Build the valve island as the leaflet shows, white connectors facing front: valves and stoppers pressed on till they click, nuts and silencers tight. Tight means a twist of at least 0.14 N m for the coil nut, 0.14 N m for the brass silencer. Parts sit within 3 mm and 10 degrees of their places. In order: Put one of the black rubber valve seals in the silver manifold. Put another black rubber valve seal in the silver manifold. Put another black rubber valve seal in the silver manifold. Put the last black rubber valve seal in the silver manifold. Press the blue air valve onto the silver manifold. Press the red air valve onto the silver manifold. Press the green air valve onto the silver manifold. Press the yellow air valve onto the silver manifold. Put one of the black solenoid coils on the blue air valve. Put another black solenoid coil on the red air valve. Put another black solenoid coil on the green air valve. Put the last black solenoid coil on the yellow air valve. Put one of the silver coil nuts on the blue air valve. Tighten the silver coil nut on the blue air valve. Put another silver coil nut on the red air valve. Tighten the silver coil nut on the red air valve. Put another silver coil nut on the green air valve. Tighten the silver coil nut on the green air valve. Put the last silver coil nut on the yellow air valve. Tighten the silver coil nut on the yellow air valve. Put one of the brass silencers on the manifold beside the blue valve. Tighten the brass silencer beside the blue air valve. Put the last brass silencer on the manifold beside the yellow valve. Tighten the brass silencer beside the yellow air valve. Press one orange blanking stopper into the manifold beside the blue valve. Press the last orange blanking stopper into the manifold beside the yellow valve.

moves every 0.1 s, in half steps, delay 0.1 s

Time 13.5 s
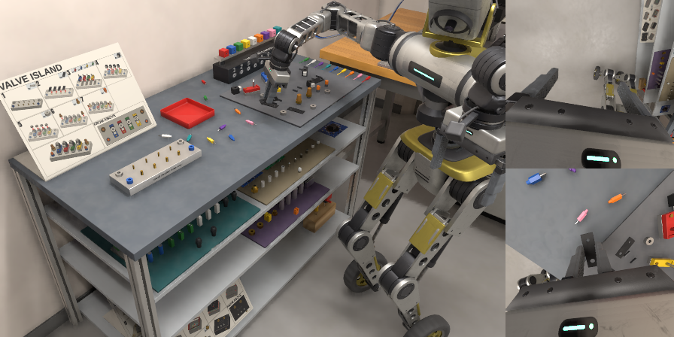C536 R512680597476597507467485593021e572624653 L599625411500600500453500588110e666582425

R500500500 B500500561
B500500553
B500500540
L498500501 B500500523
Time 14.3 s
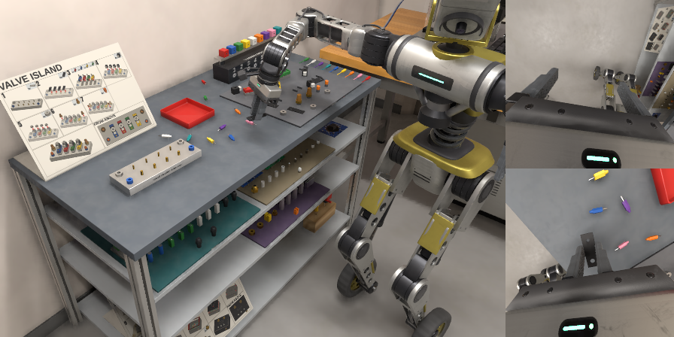C536 R503680570475597502449485585021e548624634 L625625405500600500437500577110e691582433

B536500501
B544500501
B551500500
B557500500
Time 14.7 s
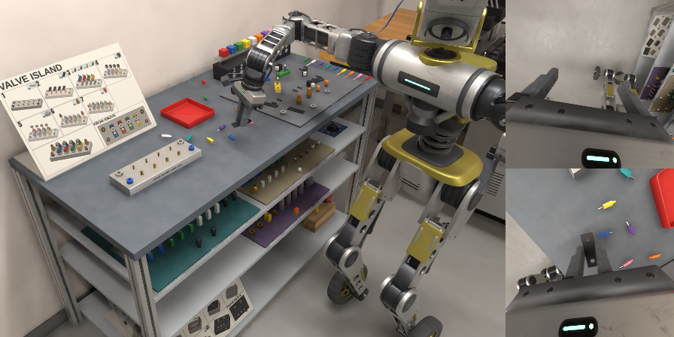C536 R487680557475597502449485585021e531624621 L609625392500600500436500577110e674582420

B561500500
L500500500 B564500501
B566500501
B567500500
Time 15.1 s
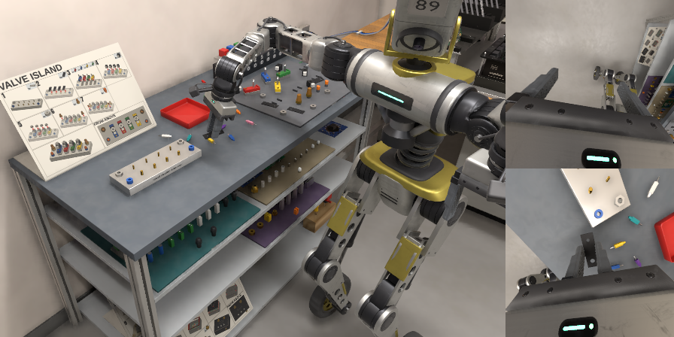C536 R468680541475597502449485584021e515624607 L590625376500600500436500577110e658582407

B566500500
B563500500
B559500500
B554500500
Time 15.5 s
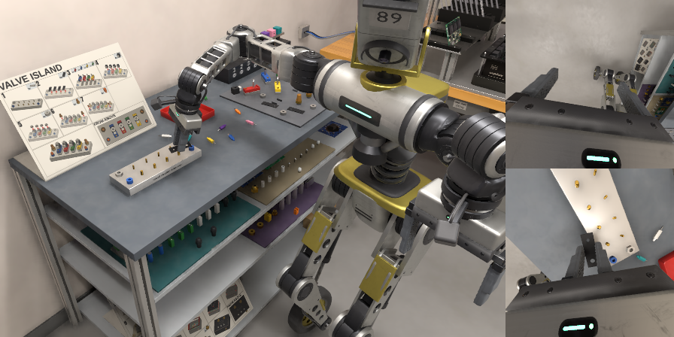C536 R443680521475597502449485584021e487624584 L565625356500600500436500577110e631582384

B547500501
B539500501
B531500500
B522500500
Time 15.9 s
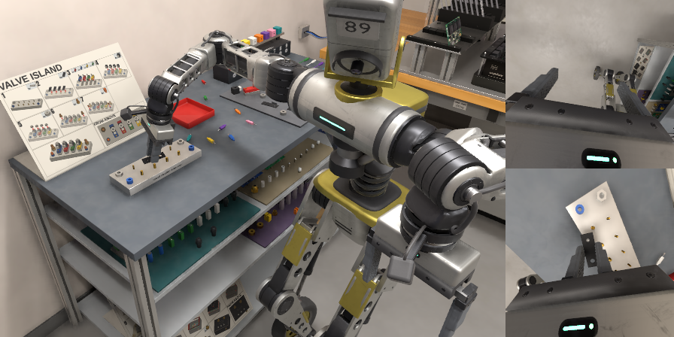C536 R430680510475597503449485584021e476624575 L553625345500600500436500577110e619582375

B513500500
B504500498
B500500492
B499500482
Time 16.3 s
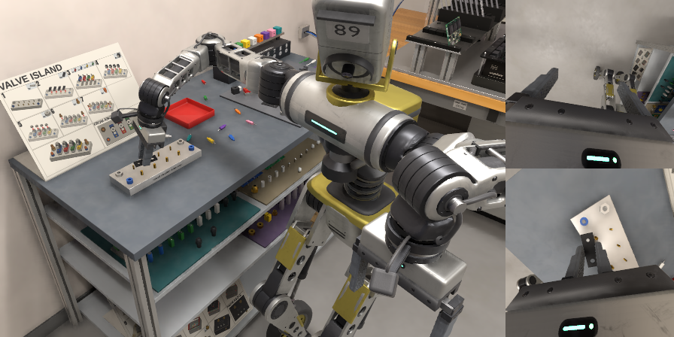C536 R426680507475597503449485585021e471624571 L548625342500600500437500577110e614582370

B500500470
L497500499 B501500460
R501500502 L498500501 B501500451
B500500443
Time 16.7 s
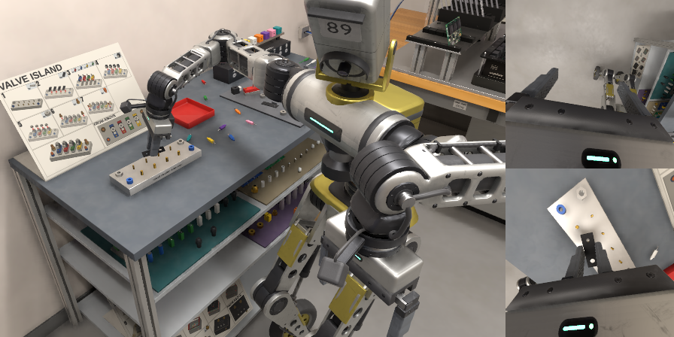C536 R431680524475597506460485590021e483624582 L532625345500600500447500584110e600582365

R501500502 L498500501 B500500436
B500500430
L498500501 B500500426
B500500424
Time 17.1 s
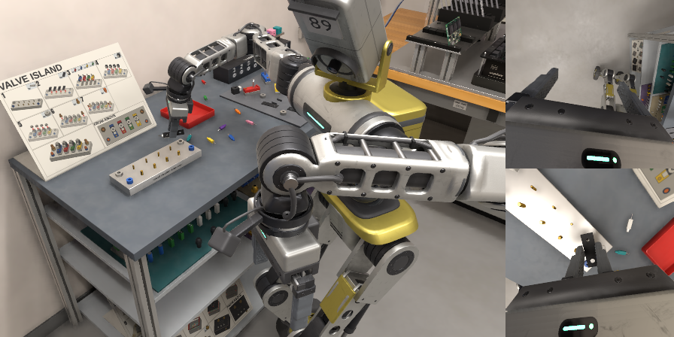C536 R444680551477597511480485597021e508624596 L504625355500600500466500594110e575581359

R501500502 B500500423
B500500424
B500500426
B500500429
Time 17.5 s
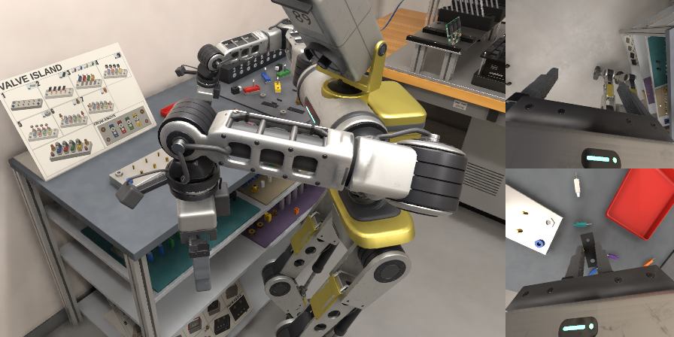C536 R465680577480597516503485599021e537624606 L477625372500600500489500599110e547581360

B500500434
B500500441
R499500498 B500500449
B500500458
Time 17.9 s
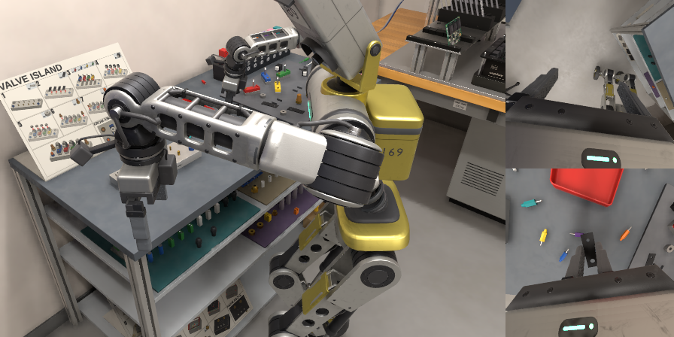C536 R483680592483597519519485597021e556624608 L460625388500600500505500600110e530581363

L501500497 B500500468
B500500479
R497500499 B500500489
L502500499
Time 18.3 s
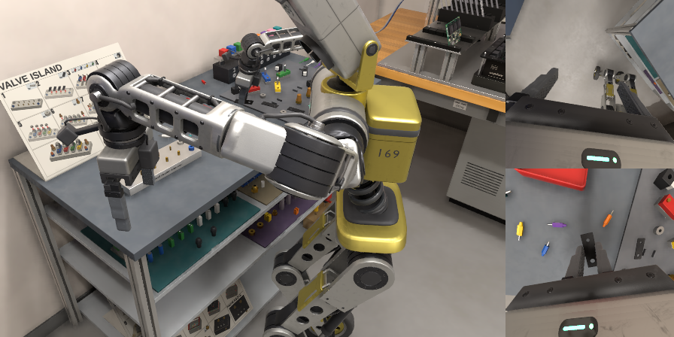C536 R493680598485597520528485595021e570624608 L453625397500600500514500599110e518582367

hold
hold
hold
R497500499
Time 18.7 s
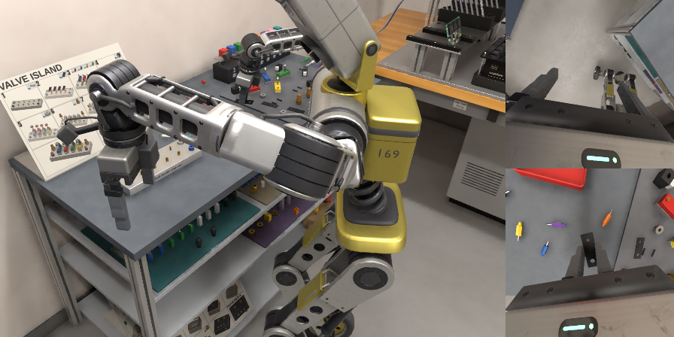C536 R493680598485597520528485595021e570624608 L453625397500600500514500599110e518582367

R487500486500502500500
R476500469498504501500
R458502448499508503500
R443504433497510503500
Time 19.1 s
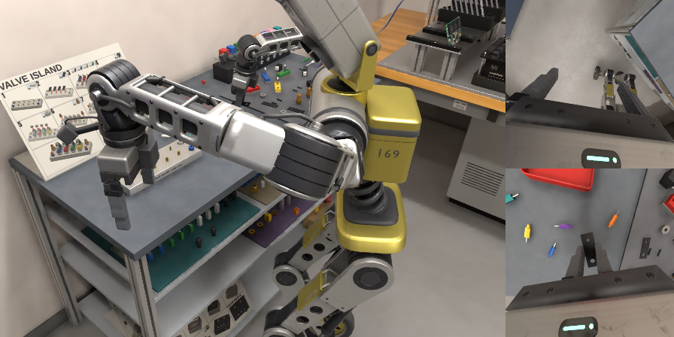C536 R489680593485597520530485594021e566624608 L453625397500600500514500599110e518582367

R433500426497510503500
R430498423497510503500
R429500422497510503500
R430500423497512503500e397492473
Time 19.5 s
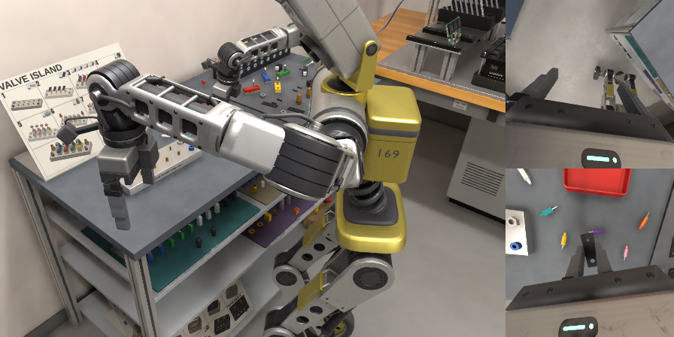C536 R472680574484597519539488591021e539622606 L453625397500600500514500599110e518582367

R428500424498512505500e403492468
R429500426498510505500e406492458
R430502428495510504500
R430504428495510504500
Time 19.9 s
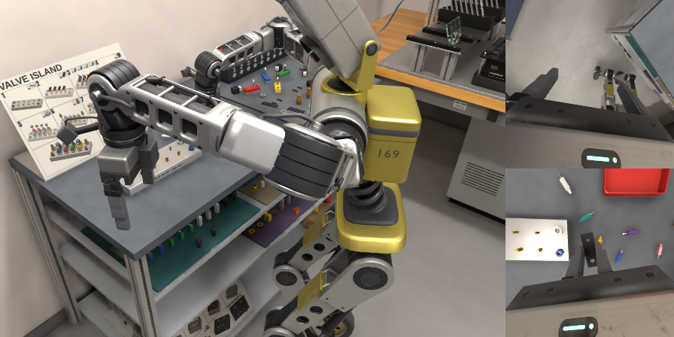C536 R457680557483597519547491588021e518621597 L453625397500600500514500599110e518582367

R433506424497510503500
R432504423498512505500
R430500423498512505500
R431498425497510503500
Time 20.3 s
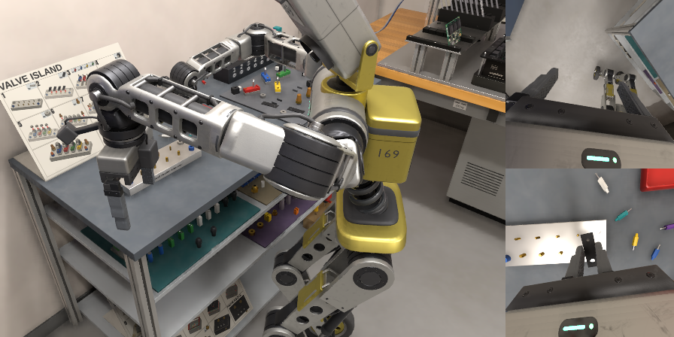C536 R444681542483597518554494584021e505622586 L453625397500600500514500599110e518582367

R431498425495510504500
R429498426496510506500
R428496424498510505500
R433500424498510505500
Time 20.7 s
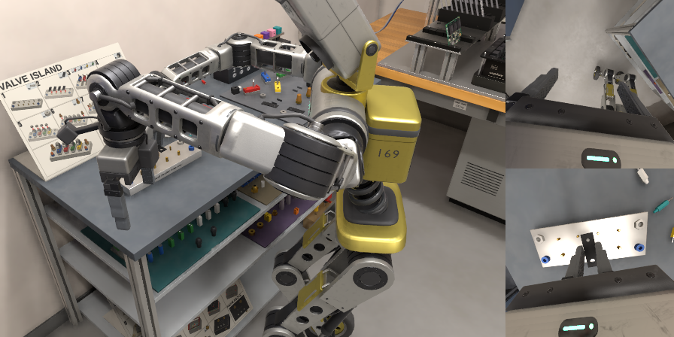C536 R428681525482597517561497579021e492623568 L453625397500600500514500599110e518582367

R446512440497508503500
R464522461499506503500
R481526482
R494524496
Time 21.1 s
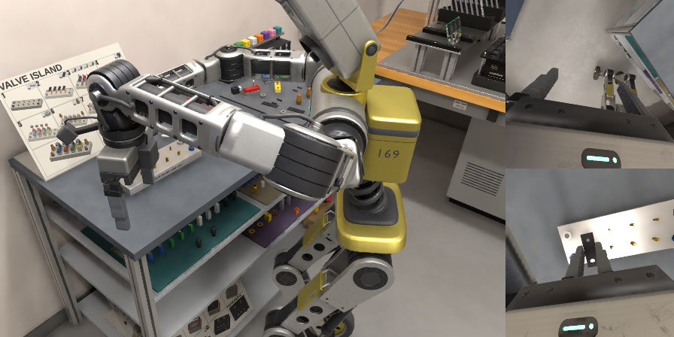C536 R418685513481597517566499575021e485626548 L453625397500600500514500599110e518582367

R499514503
R499504503
hold
hold
R499506507
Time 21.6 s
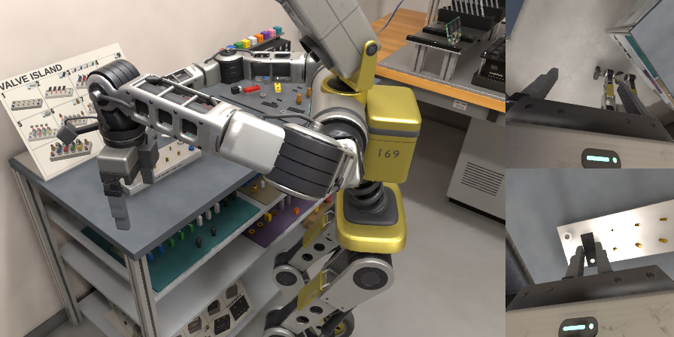C536 R418687513481597517566499575021e485627548 L453625397500600500514500599110e518582367

R497512512
R496518511
R499522503
R499520498
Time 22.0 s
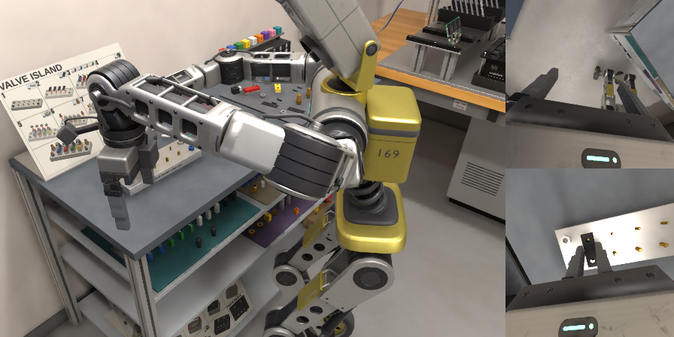C536 R417690515481597517566499575021e485629549 L453625397500600500514500599110e518582367

R499512498
R500506500
hold
hold
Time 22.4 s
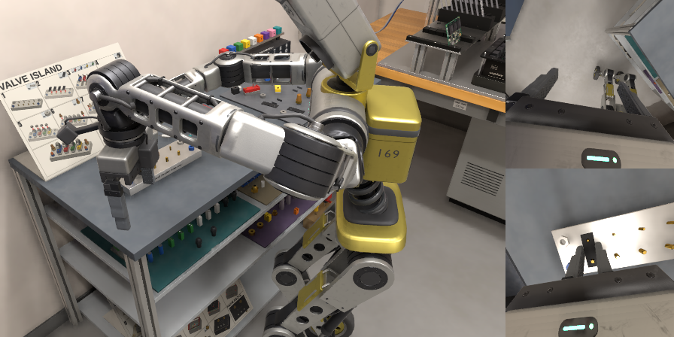C536 R418692515481597517566499575021e485630548 L453625397500600500514500599110e518582367

hold
R500508500
R499514498
R499512498
R499504498499500503500
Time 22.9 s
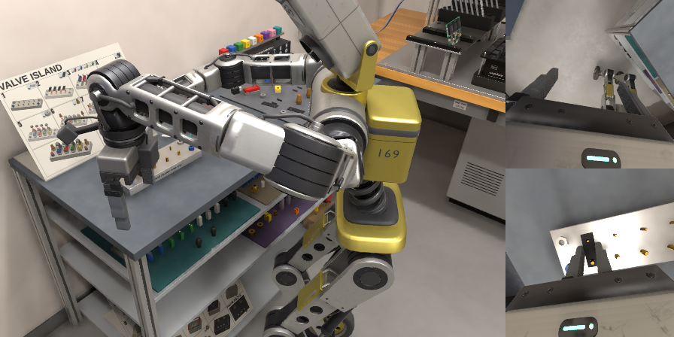C536 R418694515481597517566499575021e485631548 L453625397500600500514500599110e518582367

hold
hold
R500504500499500498515
R499504498500500500511
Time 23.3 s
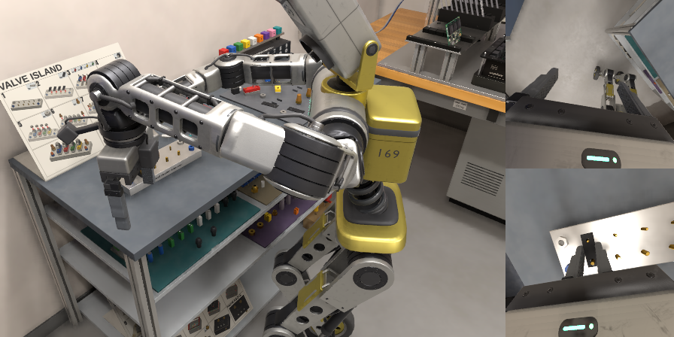C536 R417694515480597517566500575022e485631548 L453625397500600500514500599110e518582367

R499504498500500500500
hold
hold
hold
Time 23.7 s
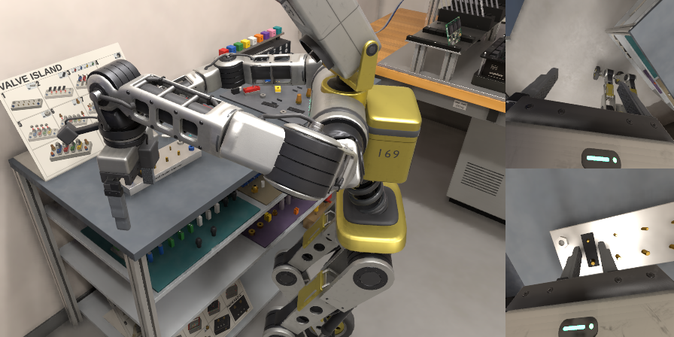C536 R417694515481597517566500575032e485631548 L453625397500600500514500599110e518582367

R500482500
R503460503
R517436519498506501500
R534430538496514500540
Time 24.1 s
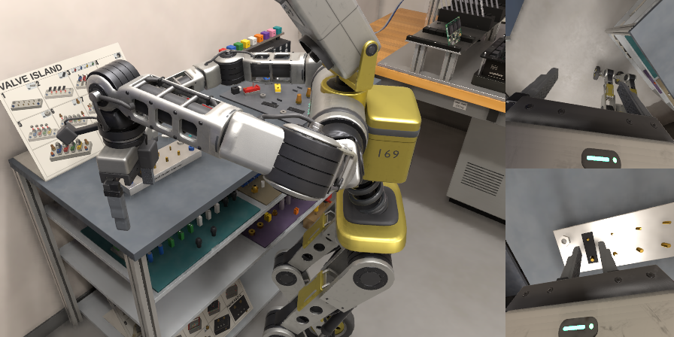C536 R418688515481597517566500575032e485629549 L453625397500600500514500599110e518582367

R553454562494520501540
R570482577491526499540e544486607
R578496584491528499510e554494605
R578500584491528499500e562500598
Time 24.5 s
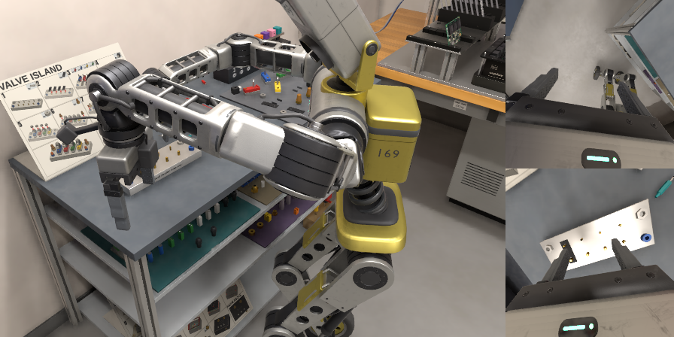C536 R431680530483597515578504563078e491623568 L453625397500600500514500599110e518582367

R578500584490528498500e567502589
R578498584492528497500e574500581
R580498585493530499500e581500576
R580498585492530497500e588502569
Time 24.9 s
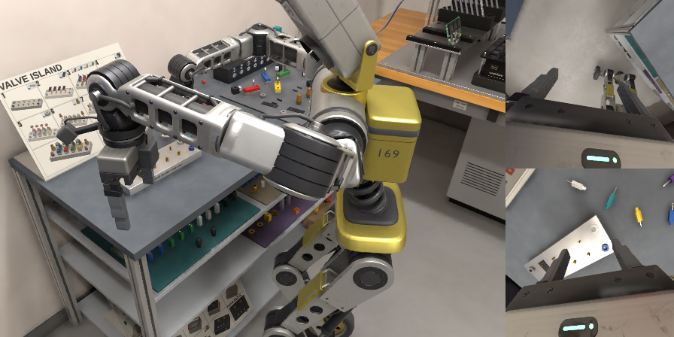C536 R450679551486598512591508542078e511623592 L453625397500600500514500599110e518582367

R578500584492528497500e594502562
R576500585492528497500e594500551
R576500585494528496500e597498543
R575500583495528498500
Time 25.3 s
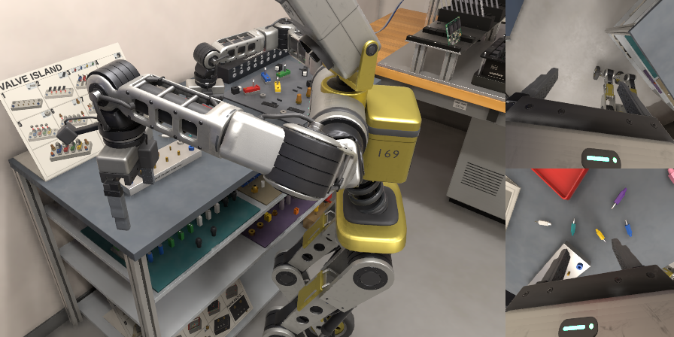C536 R464679568489599509597508523078e527623602 L453625397500600500514500599110e518582367

R574500581495528498500
R574500581494530496500
R572496582494530496500
R572494582495528498500
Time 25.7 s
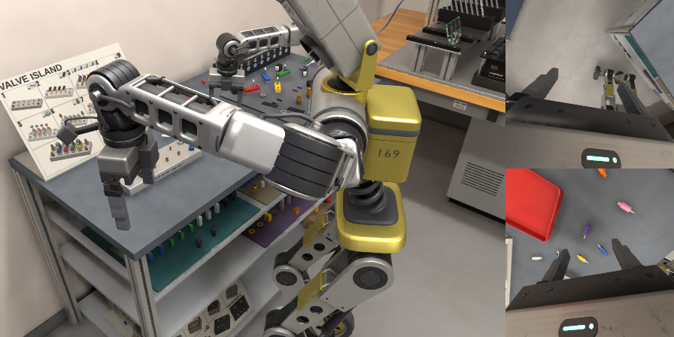C536 R482678588493600506600507498078e554623609 L453625397500600500514500599110e518582367

R574496581495528498500
R577500582496528495500
R578504584496528495500
R578504584496528495500e568502486
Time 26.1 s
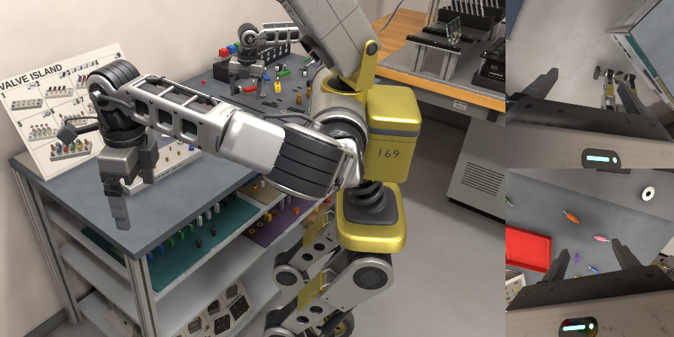C536 R497678604496600503598505479078e569623608 L453625397500600500514500599110e518582367

R577498582496528495500e561504485
R573496579496528495500e550504485
R562506567497524497500e535500489
R544518551498516496500e521500493
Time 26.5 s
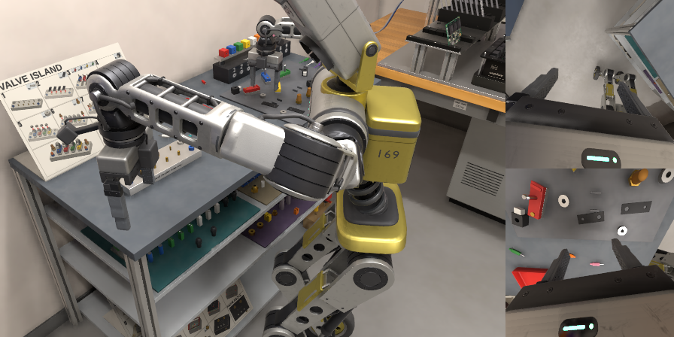C536 R513678623499600500591501459078e582623605 L453625397500600500514500599110e518582367

R523522527501508497500e508500499
R506524508e503500501
R500514500500502500500
hold
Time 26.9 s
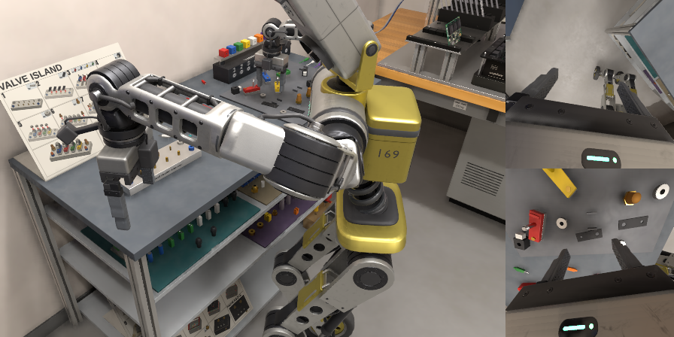C536 R517683628500600500589500454078e585623604 L453625397500600500514500599110e518582367

hold
R500518500
R501540502500502500500
R499562503
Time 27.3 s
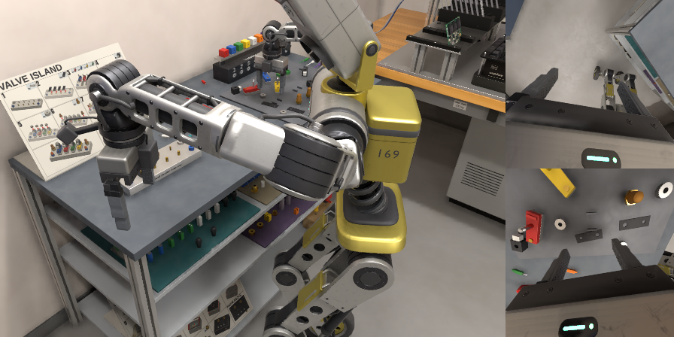C536 R518687628500600500588500452078e585623604 L453625397500600500514500599110e518582367

R498572501500502500500
R500558500
R500538500
R499518498
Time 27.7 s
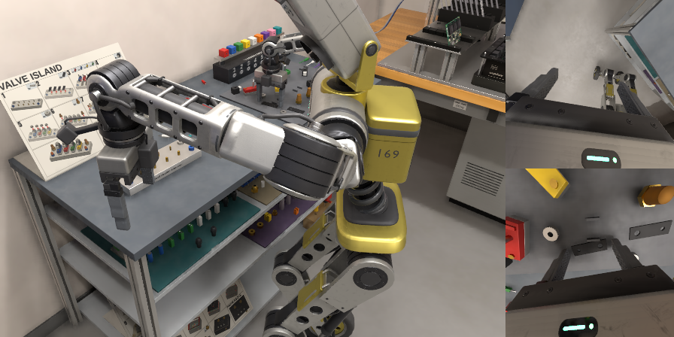C536 R517699628500600500588499452078e582623605 L453625397500600500514500599110e518582367

hold
hold
R502508499500500500500
R502508499500500500481
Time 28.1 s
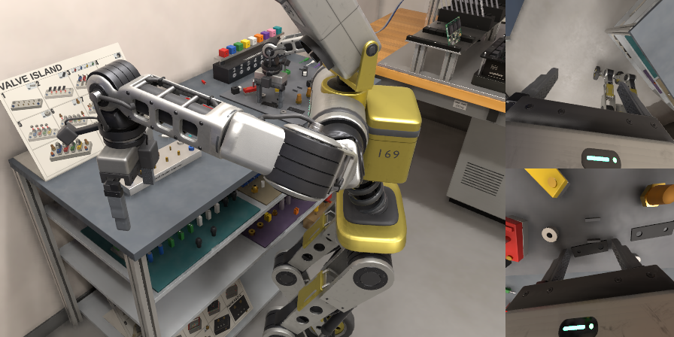C536 R517699628500600500588500452078e582623605 L453625397500600500514500599110e518582367

hold
hold
R500508500
hold
R500508500500500500494
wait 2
R500490500
R497468497
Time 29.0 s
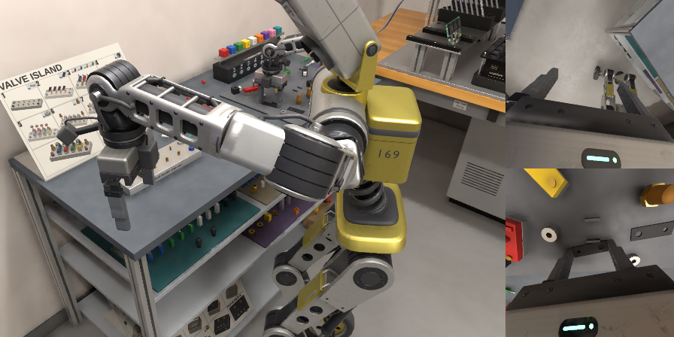C536 R517699628500600500588500452064e582623605 L453625396500600500514500599110e518582367

R487440484500498500500e508504499
R472430466500494500500e498506501
R454452448500492500500e477504508
R436480432500488500500
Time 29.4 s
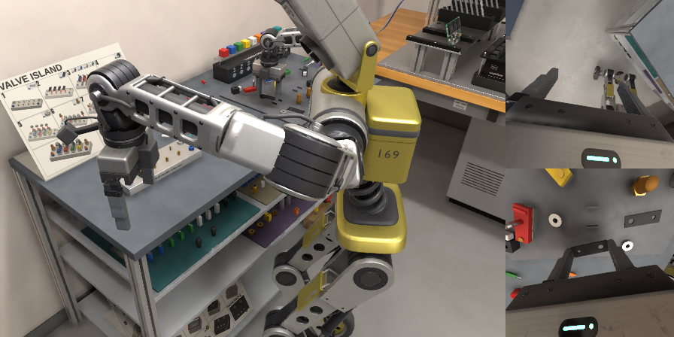C536 R513687623499600500589501454064e581623605 L453625397500600500514500599110e518582367

R428496424500486500500
R429498422499486498500
R429498422498488501500
R430498423498490501500
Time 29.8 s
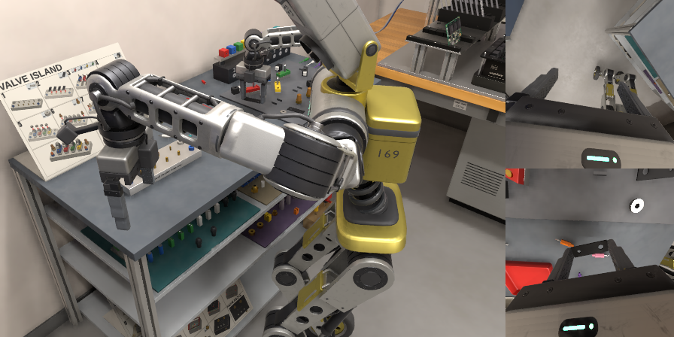C536 R498686606500600500593500463064e567624608 L453625397500600500514500599110e518582367

R430498423500490500500
R429498422500492500500
R429500422e411498497
R429500422e411496490
